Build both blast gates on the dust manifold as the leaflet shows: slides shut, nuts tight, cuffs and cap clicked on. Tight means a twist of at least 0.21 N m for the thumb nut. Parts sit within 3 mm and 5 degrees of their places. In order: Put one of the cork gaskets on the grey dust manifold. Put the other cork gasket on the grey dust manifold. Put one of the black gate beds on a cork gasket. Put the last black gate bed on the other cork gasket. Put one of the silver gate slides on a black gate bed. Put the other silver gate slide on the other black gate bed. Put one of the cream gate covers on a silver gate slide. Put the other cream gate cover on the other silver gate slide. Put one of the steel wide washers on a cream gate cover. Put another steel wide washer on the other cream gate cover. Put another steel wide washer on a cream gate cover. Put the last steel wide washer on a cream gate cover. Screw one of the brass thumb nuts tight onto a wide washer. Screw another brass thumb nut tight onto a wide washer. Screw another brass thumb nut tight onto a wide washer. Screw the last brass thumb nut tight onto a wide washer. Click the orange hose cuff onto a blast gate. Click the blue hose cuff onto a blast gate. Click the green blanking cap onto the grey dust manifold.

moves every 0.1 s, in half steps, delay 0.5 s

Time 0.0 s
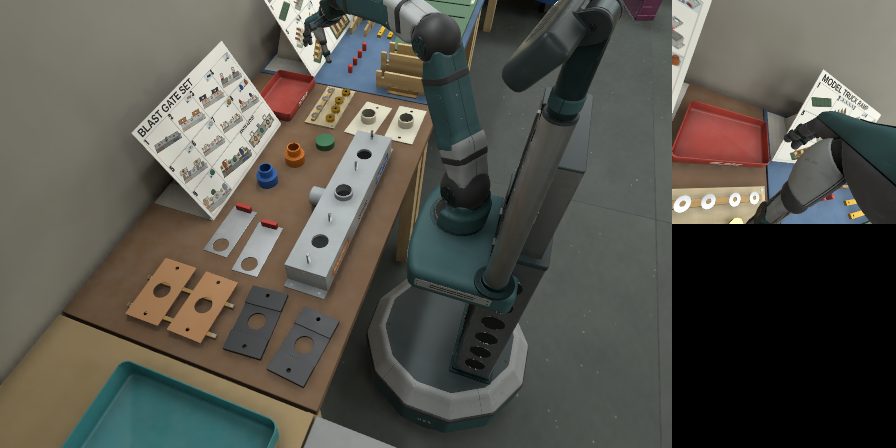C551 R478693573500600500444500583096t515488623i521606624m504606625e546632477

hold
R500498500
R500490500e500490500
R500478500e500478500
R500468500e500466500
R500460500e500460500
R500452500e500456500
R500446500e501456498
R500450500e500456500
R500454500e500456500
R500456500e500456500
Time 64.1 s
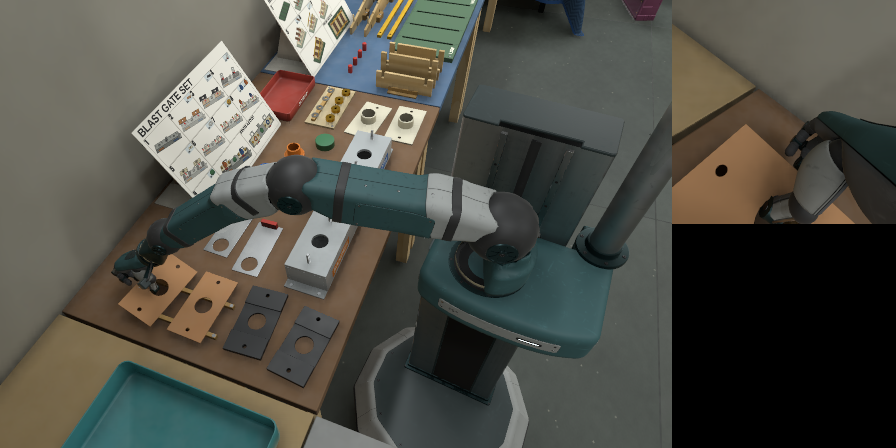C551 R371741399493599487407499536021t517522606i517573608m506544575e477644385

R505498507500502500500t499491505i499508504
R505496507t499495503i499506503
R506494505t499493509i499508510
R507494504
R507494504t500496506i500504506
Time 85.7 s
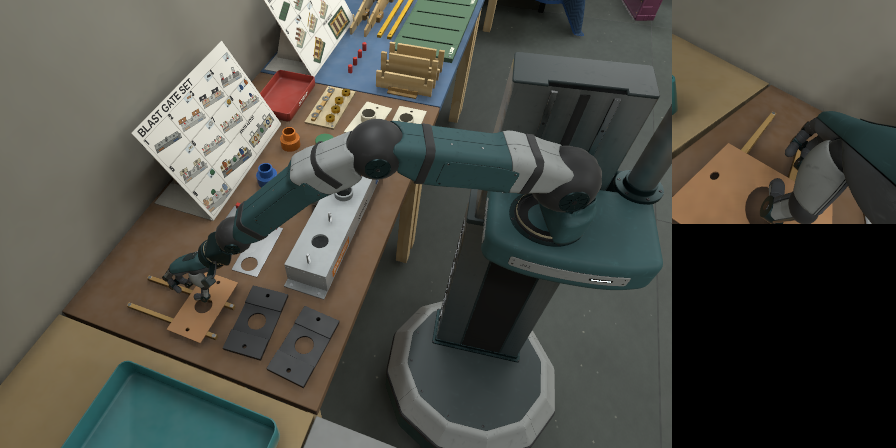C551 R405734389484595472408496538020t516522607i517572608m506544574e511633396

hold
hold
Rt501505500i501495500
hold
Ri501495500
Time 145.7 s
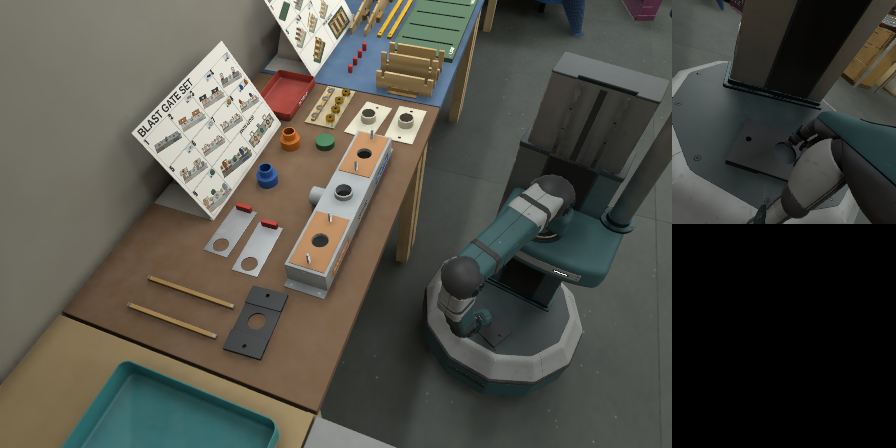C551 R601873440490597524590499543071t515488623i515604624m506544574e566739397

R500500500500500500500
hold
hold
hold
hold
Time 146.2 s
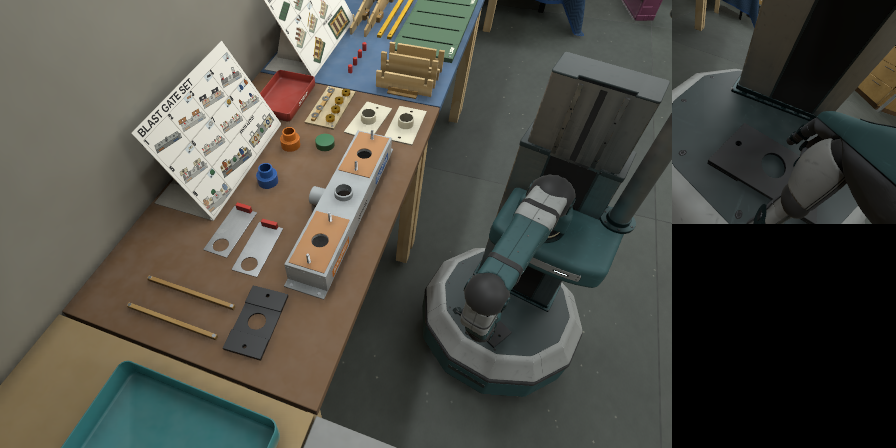C551 R607872440489597522582496557071t515488623i515605624m506544574e575739389

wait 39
R497524503494496495500t500508502i500492502
R495544506488494490500t500516501i500483500
R496540505491494492500t500516498i500485498
R499520502496498499500t500511494i500488491
R500508500t501510488i501488483
Rt501510485i501489486
R500500500t501512488i501491492
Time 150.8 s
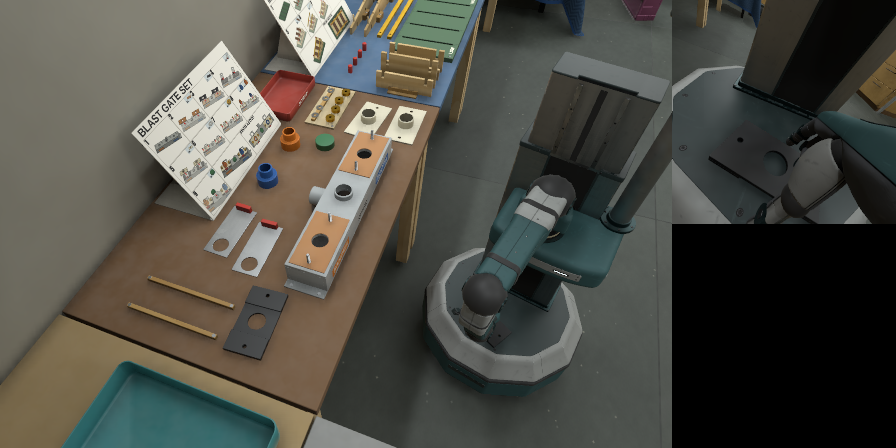C551 R606877440492598518581496559059t515496624i515596625m506544574e572743392

Rt499502498i500500499
Rt500506498i501495498m500500498
Rt500503499i500499500m499500500
Rt501507496i501494498m500500499
R500502500t501503499i500499501m500500501
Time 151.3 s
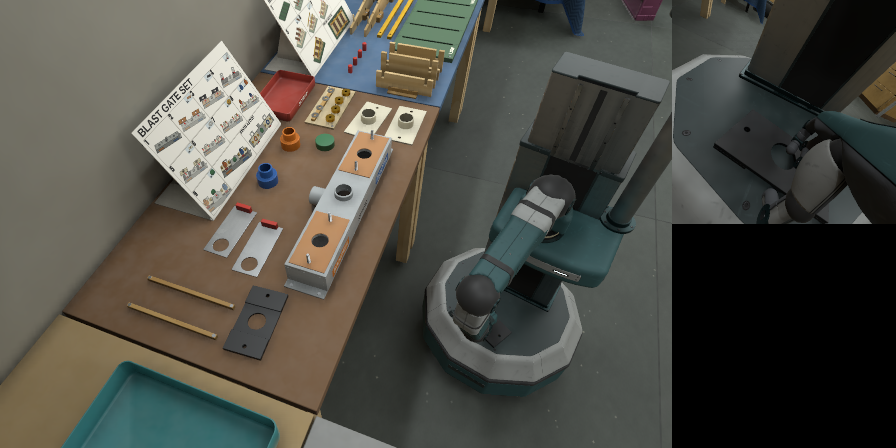C551 R606880440493599516580497559028t516516609i516575608m506544574e572746392

R500510500t500501499i500497500m501500500
R500518500i500501501m500500501
R500518500t500499500
R500516500
R500510500
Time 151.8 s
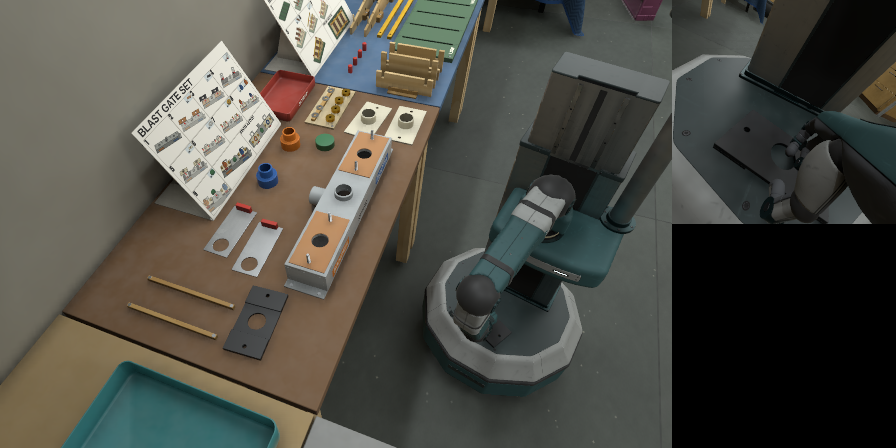C551 R606880440493599516580497559019t517523606i517570607m506544573e572746392

R500506500
hold
hold
hold
R499502502499500502500
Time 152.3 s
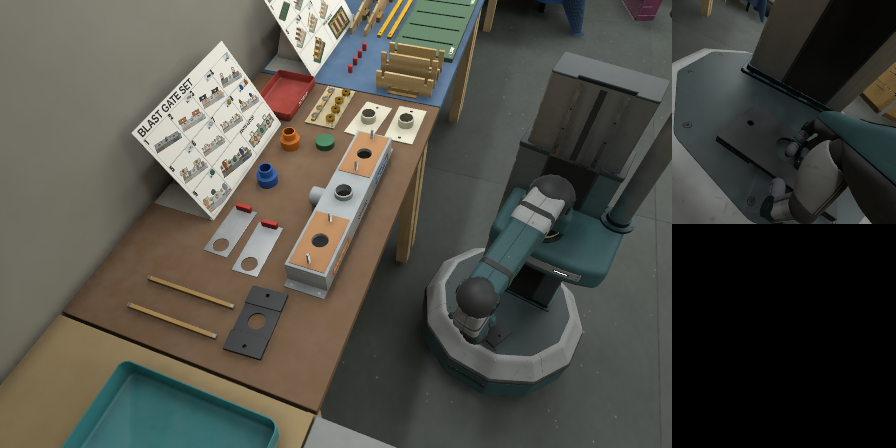C551 R606884440493598516580497559020t517522606i517571608m506544574e572750393

R499504502
R502502501499500502500
R500500500
hold
Rt500505500i500495500
hold
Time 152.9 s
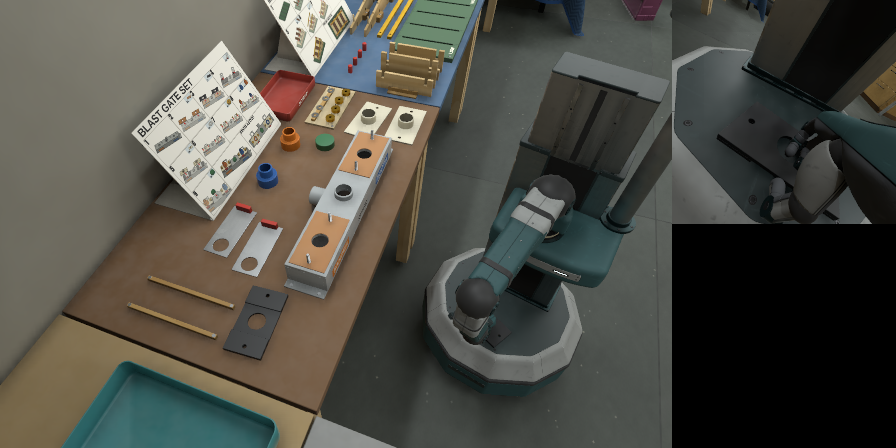C551 R606885440492599515581497559020t517522606i517571608m506544574e572750393

Rt501504500i501495500
Rt501502500i501495500
Ri501495500
Rt500502500i500495500
Rt500503500i500501500
Rt500503499i500496498m500500499
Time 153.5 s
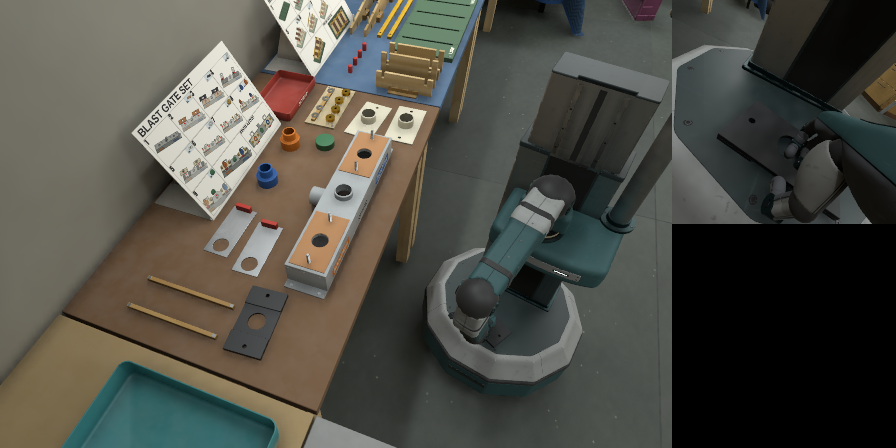C551 R606885440492599515580498559014t517526606i517567608m506544574e572750393

Rt501507497i502491496m500500497
Rt501511495i502487493
Rm500500497
Rt501513494i503486493m500500497
Rm500500497
R499498502m500500497
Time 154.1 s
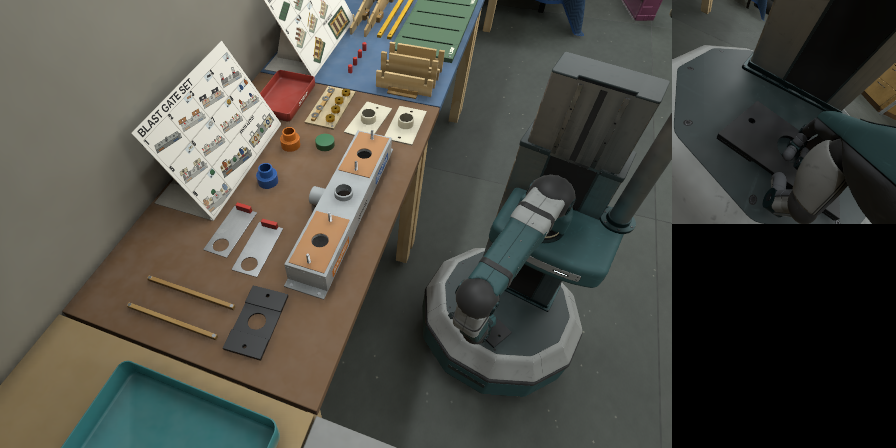C551 R606885440492599515580498559010t518529606i518564608m506544574e572750393

R499494502
R500490500500500500500m500500497
R500488500
R500488500m500500497
R500490500
hold
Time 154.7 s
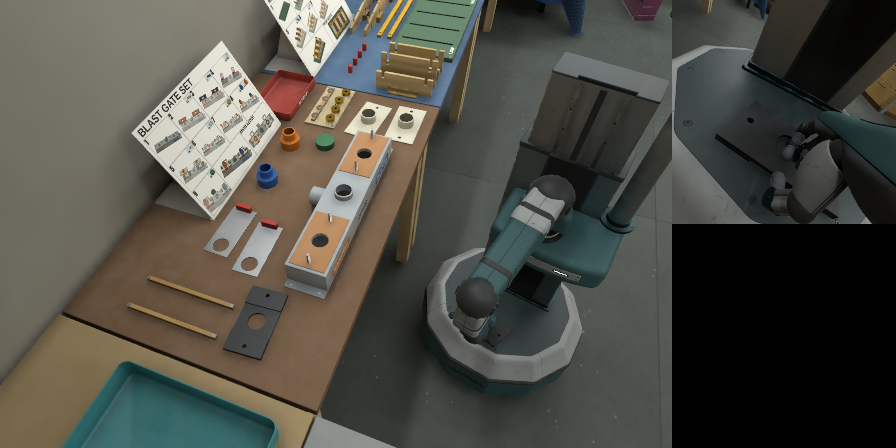C551 R606885440492599514581498559009t518529607i520563608m506544568e572749393

Rm500501499
hold
hold
R500488500
R498474499
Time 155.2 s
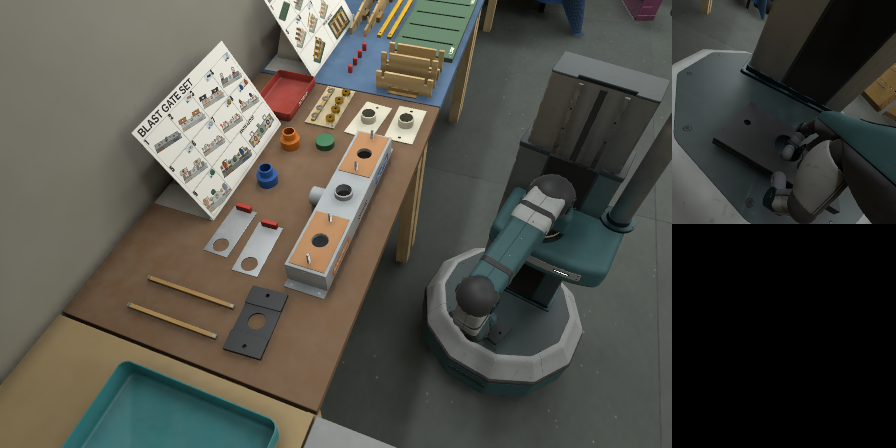C551 R606882440492599514581498559009t518529607i520563609m506544564e572747393

R495464493
R492462488500498500500
R488464480
R484466476501496498500
R485474477
R488484483500498500500
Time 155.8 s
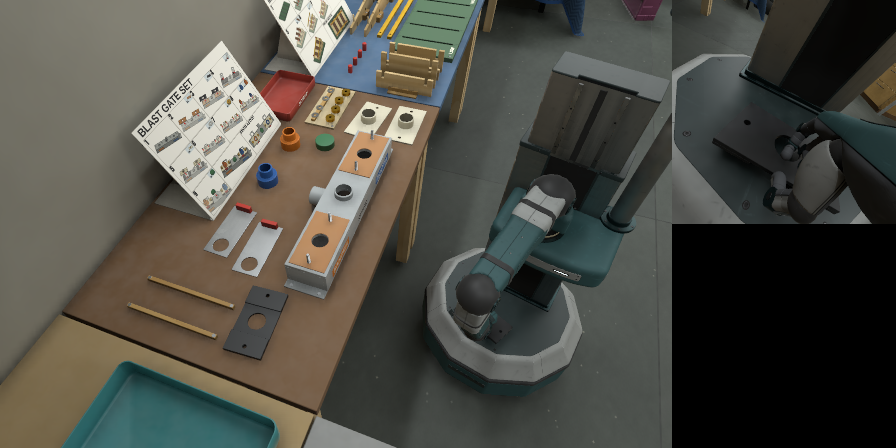C551 R606877440491599514581498559010t518529607i520563609m506545563e572743392

R495492491
hold
R500498500
hold
R498498499
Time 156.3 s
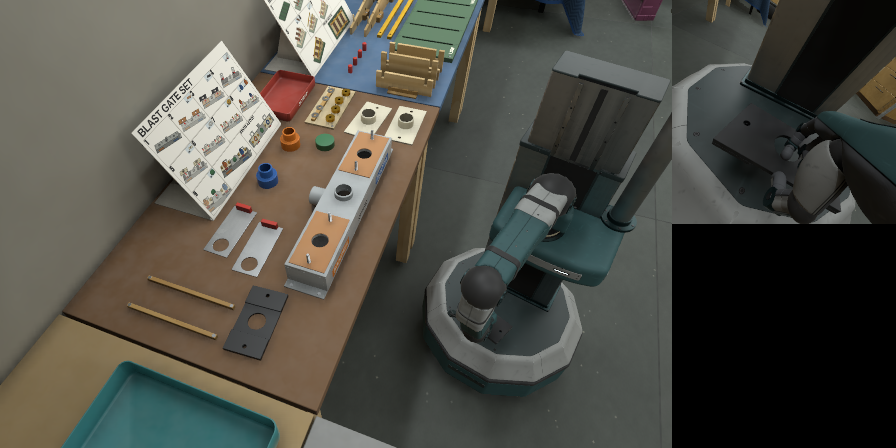C551 R602870435491599514579498561010t518529607i520563609m506545563e573734391

R494492492
R487484481500498500500
R480474471
R472468461t502512494i500485491
R466460453500498500500
R461454447
R458450441
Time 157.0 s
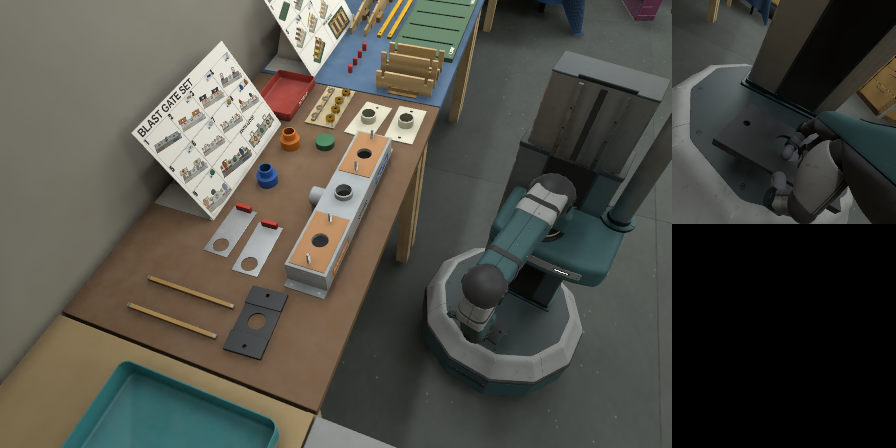C551 R601869433491599514579498561010t518529607i520563609m506545563e573731390

R458450441501498498500
R458450441
R458450441
R459452443
R461454447
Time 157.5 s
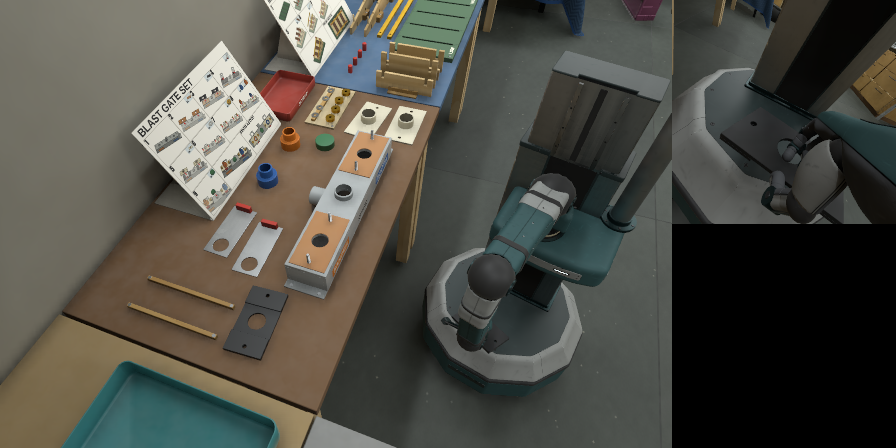C551 R592859421491599514578499563010t520529607i517563609m506545563e575718390

R466460453500500500500
R472468461
R480476471
R485482480
hold
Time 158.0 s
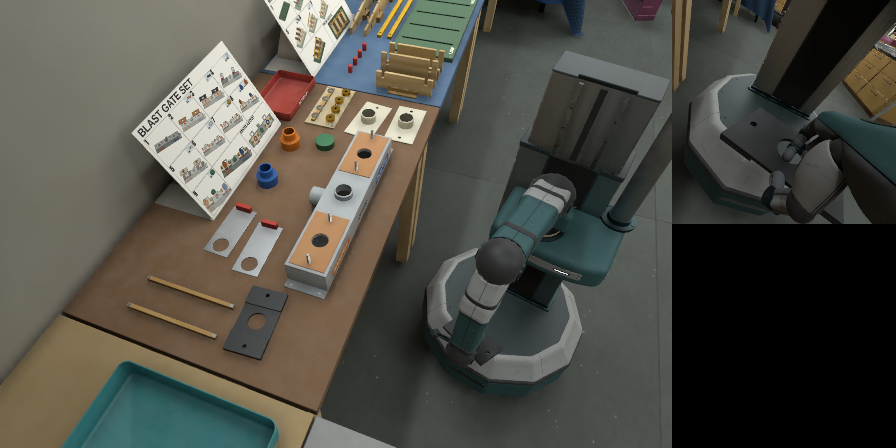C551 R581845406491599514577498564010t520529607i517563609m506545563e577707392

R497498497
R500500500t499512494
hold
hold
R500494500
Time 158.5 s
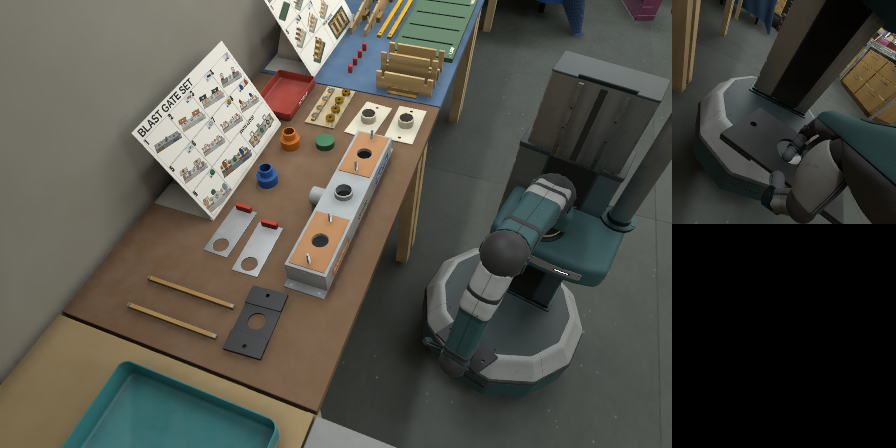C551 R575838398491599514577498564010t520529607i517563609m506545563e578704392

R500488500e500486500
R500480500e500478500
R500472500e500472500
R500466500e500466500
R500458500e500456500
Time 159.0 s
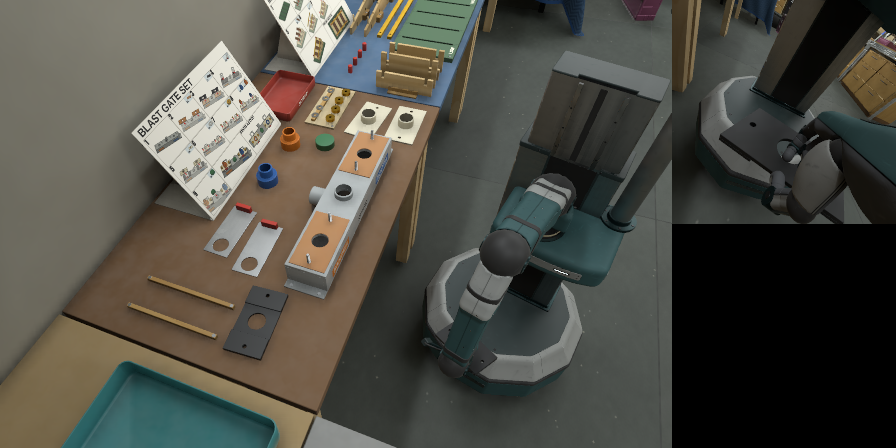C551 R575838398491599514577498564010t519529607i517563609m506545563e578704392

R500452500e500452500
R500444500e503444503
R500444500e502444504
R502452501e502452501
R500458500t498512494e500458500
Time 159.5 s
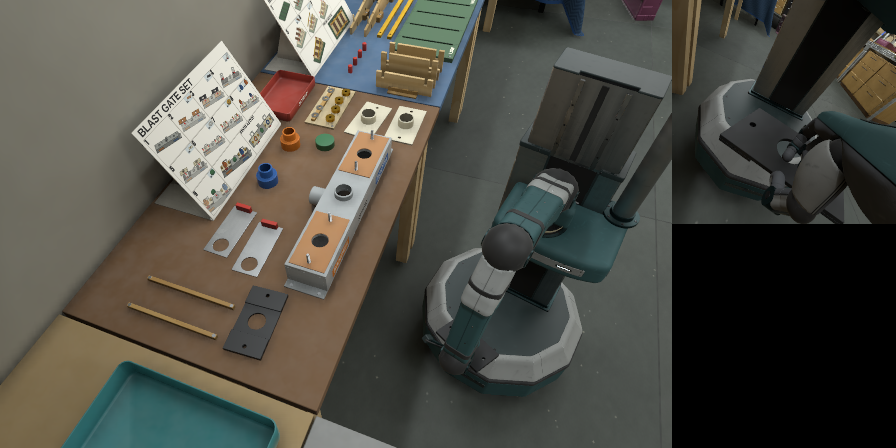C551 R575831398491599514577498564010t519529607i517563609m506545563e578696392

R500458500e500458500
R500456500e500456500
R500454500e500454500
R500454500e500454500
R500456500e500456500
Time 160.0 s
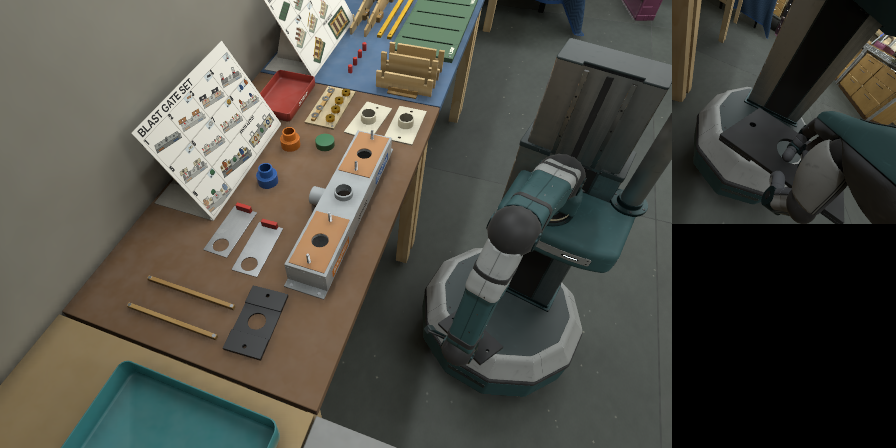C551 R575818398491599514577498564010t519529607i517563609m506545563e578683393

R500456500e500456500
R500454500e500454500
R500454500e500454500
R500456500e500456500
R500458500e500456500
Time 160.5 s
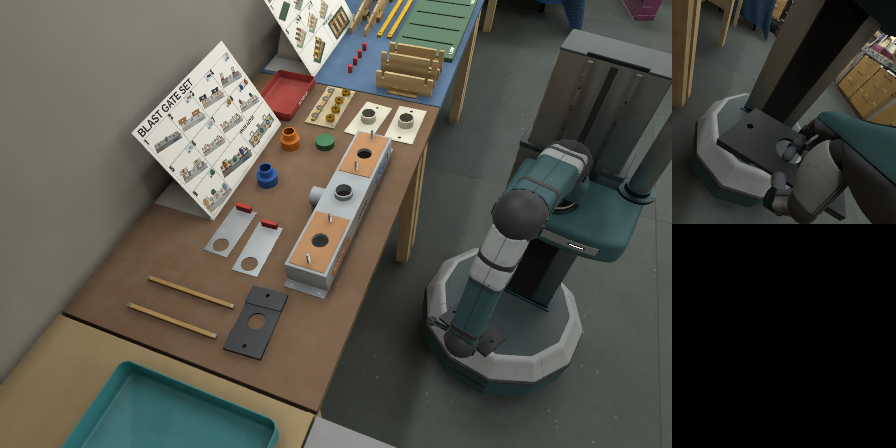C551 R575806398491599514577498564010t518529607i517563609m506545563e578671393

R500456500e500454500
R500454500e500454500
R500452500e500452500
R500454500e500454500
R500452500e502452501
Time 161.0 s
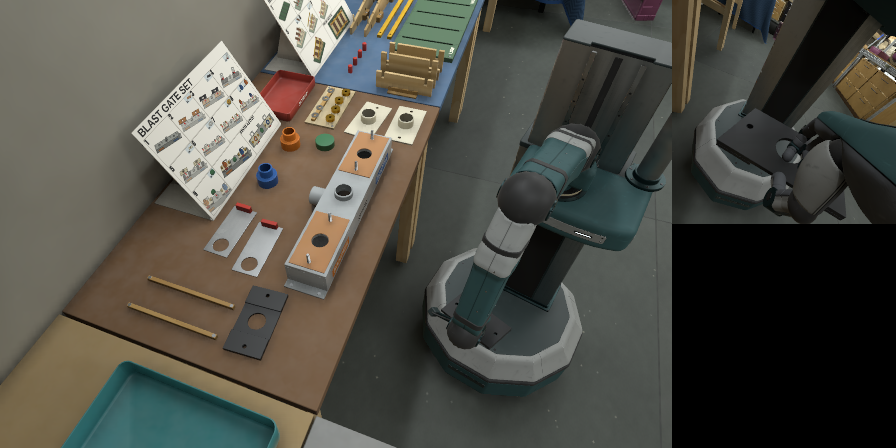C551 R575794398491599514577498564010t518529607i517563609m506545563e578659393

R500456500e500456500
R500456500e500456500
R500456500e500456500
R500456500e500454500
R500456500e500454500
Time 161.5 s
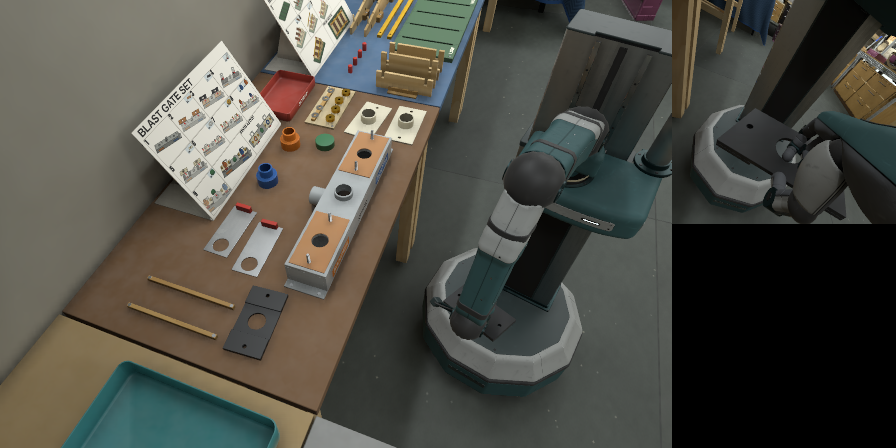C551 R575782398491599514577498564010t518529607i517563609m506545563e578647393

R500454500e500454500
R500454500e500454500
R500458500e500456500
R500464500e498462499
R502472501e498470499
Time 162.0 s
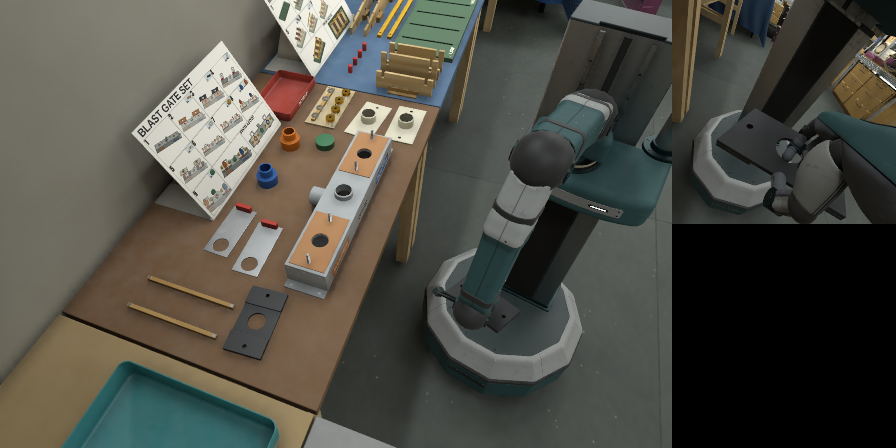C551 R575771398491599514577498564010t518529607i517563609m506545563e578636393

R500480500e498478499
R500488500
hold
hold
hold
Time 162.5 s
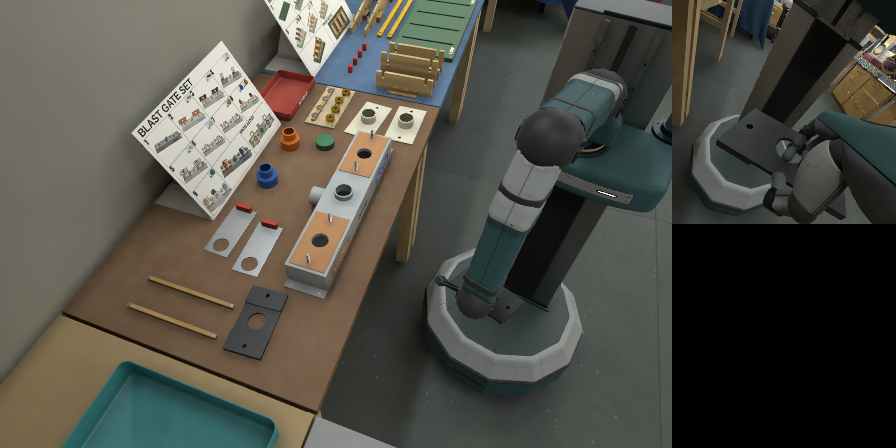C551 R575760398491599514577498564010t518529607i517563609m506545563e578625392

R496482499
R491464495
R485442493500502500500
R479426491500504500500
R472408490500504500500
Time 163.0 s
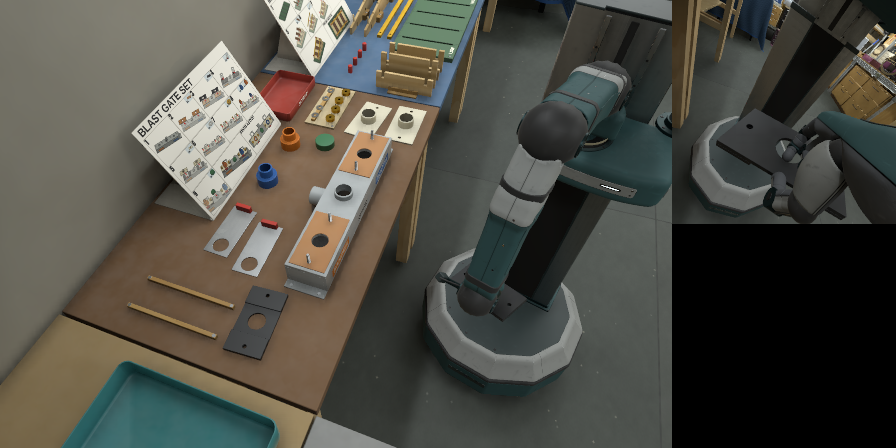C551 R575758398491599514577498564010t518529607i517563609m506545563e578624392

R468396492500506500500
R458392504501512498500
R448396522501518498500
R437408547501526498500
R430424569502534501500
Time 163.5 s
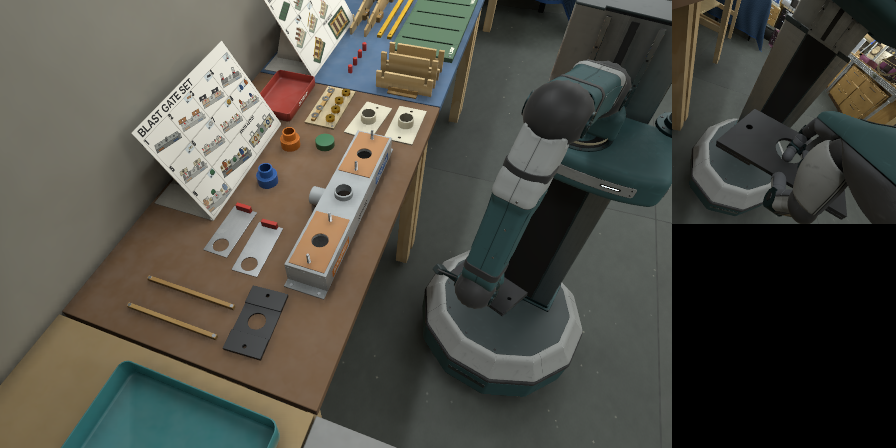C551 R571745396491599514578498562010t517529607i517563609m506545563e580612398

R425446586502538501500
R426462598501540498500
R428472602501542498500
R427476603502542501500
R427478603502540501500
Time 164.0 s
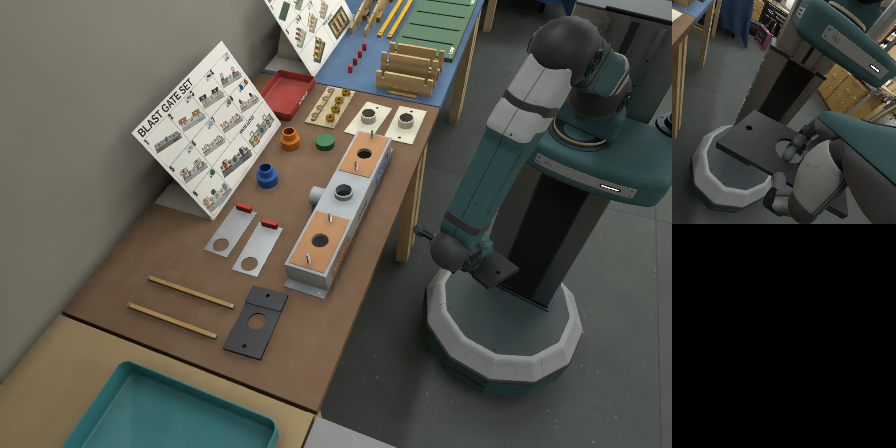C551 R558719403494599515587498549010t517529607i517563609m506545563e577596415

R425478602503538500500
R428478596503534500500
R433480590502530501500
R444484576502524501500
R454486561502520501500
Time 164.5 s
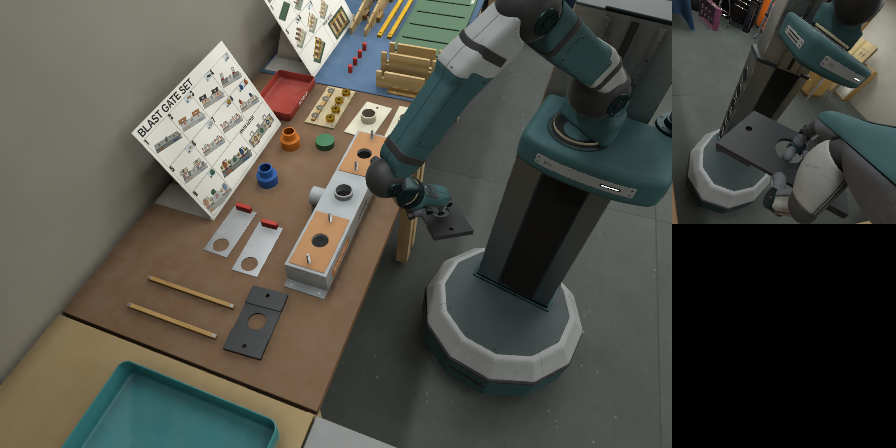C551 R538709431500599516599498513010t517529607i517563609m506545563e567595437

R465490541503514500500
R477494528502510501500
R490498512
R496498502500500500500
hold
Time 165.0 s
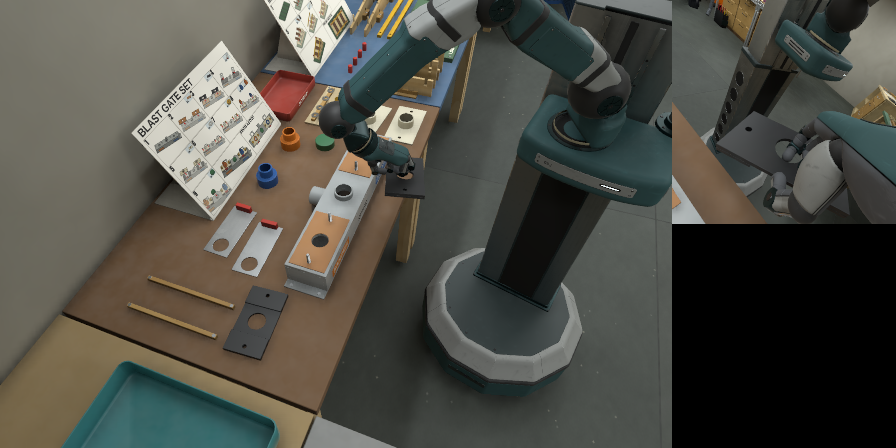C551 R522704456504599515599498486010t517529607i517563609m506545563e561599453

R500500497
hold
hold
B502500500
B510500500
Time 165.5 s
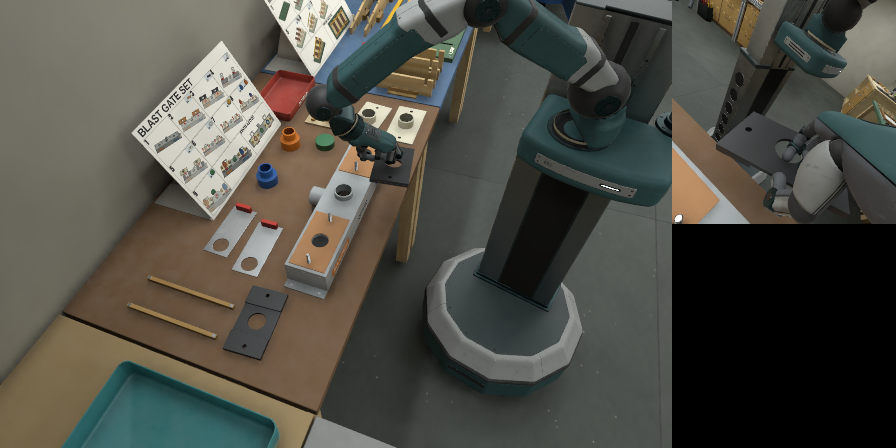C551 R518703461505599516598498480010t517529607i517563609m506545563e559601455

B521500500
B532500500
B541500500
B550500500
B557500500
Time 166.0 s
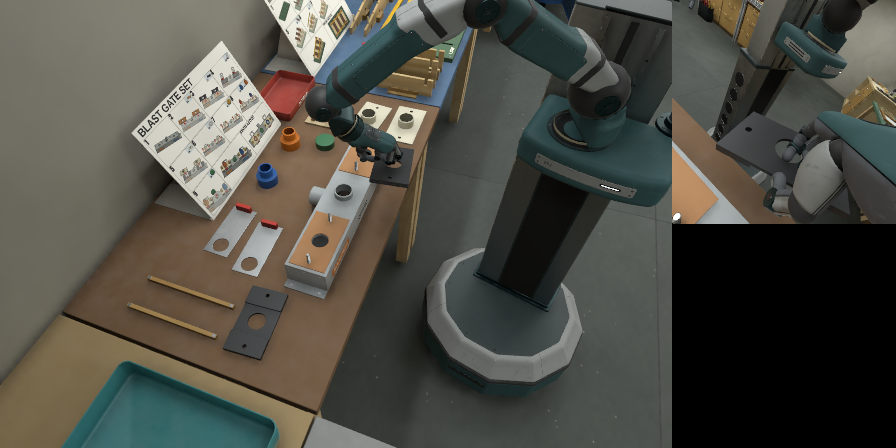C551 R517703460505599516598498480010t517529607i517563609m506545563e558601454

B563500500
Rt499512494 B567500500
B569500500
B569500501
B568500501
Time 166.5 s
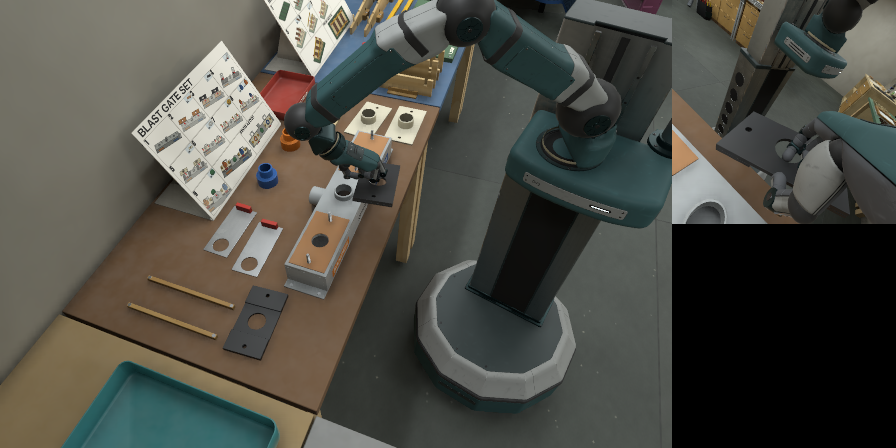C551 R504703441505599516598498480010t517529607i518563609m506545563e545601436

B565500500
B559500500
B551500500
B544500500
B535500500
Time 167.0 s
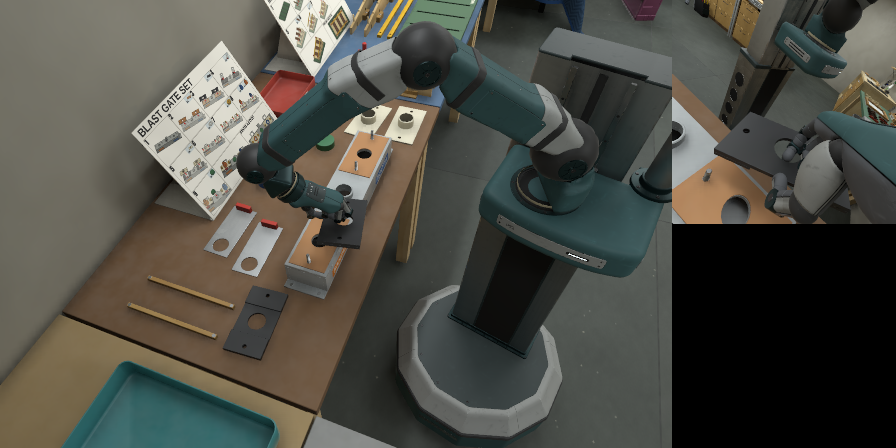C551 R485703415505599516598498480010t516529607i518563609m506545563e529601412

B524500500
B513500500
hold
hold
hold
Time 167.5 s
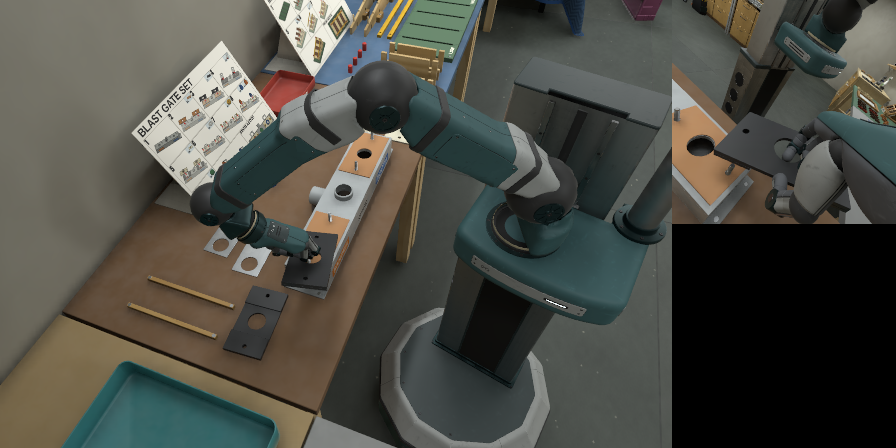C551 R468703390505599516598498480010t516529607i518563609m506545563e510601385

hold
hold
R499510489503500500500
R496524476507502498500
R494540461511502496500
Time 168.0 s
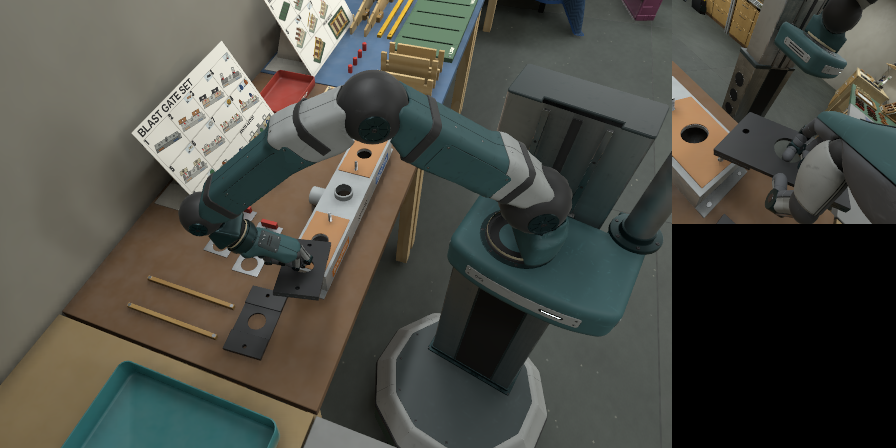C551 R466703388505599516598498480010t516529607i518563609m506545563e508601382

R491552451514502496500
R490566437518504494500
R488576427522504495500
R488582427521504497500
R489580439520504498500
